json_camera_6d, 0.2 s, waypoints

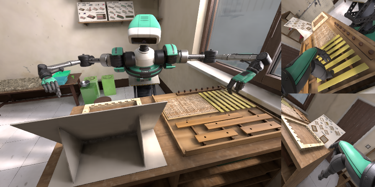R -494 10 764, 37 92 11, 57 -13 -81, 72, tips 15 -12 123, 15 105 124, 6 44 74, -10 40 66, -21 39 60. L 586 -16 791, 3 87 49, 98 -12 16, 37, tips 15 -20 124, 23 -71 126, 6 -73 125, -10 -40 66, -21 -39 60. Base. Camera 476, -4 -87 -49
{"right": {"position": [-0.494, 0.010, 0.764], "rotation": [0.733, -0.361, 0.577, 0.574, -0.127, -0.809], "gripper": 0.072, "thumb": [0.015, -0.012, 0.123], "index": [0.015, 0.105, 0.124], "middle": [0.006, 0.044, 0.074], "ring": [-0.010, 0.040, 0.066], "little": [-0.021, 0.039, 0.060]}, "left": {"position": [0.586, -0.016, 0.791], "rotation": [-0.198, -0.475, 0.858, 0.980, -0.124, 0.157], "gripper": 0.037, "thumb": [0.015, -0.020, 0.124], "index": [0.023, -0.071, 0.126], "middle": [0.006, -0.073, 0.125], "ring": [-0.010, -0.040, 0.066], "little": [-0.021, -0.039, 0.060]}, "base": [0.000, 0.000, 0.000]}

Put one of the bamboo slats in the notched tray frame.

{"right": {"position": [-0.494, 0.010, 0.764], "rotation": [0.732, -0.359, 0.579, 0.575, -0.132, -0.808], "gripper": 0.072, "thumb": [0.015, -0.012, 0.123], "index": [0.015, 0.106, 0.124], "middle": [0.006, 0.044, 0.074], "ring": [-0.010, 0.040, 0.066], "little": [-0.021, 0.039, 0.060]}, "left": {"position": [0.598, 0.003, 0.801], "rotation": [-0.189, -0.479, 0.857, 0.981, -0.130, 0.144], "gripper": 0.029, "thumb": [0.015, -0.023, 0.124], "index": [0.023, -0.067, 0.126], "middle": [0.006, -0.069, 0.125], "ring": [-0.010, -0.040, 0.066], "little": [-0.021, -0.039, 0.060]}, "base": [0.000, 0.000, 0.000]}
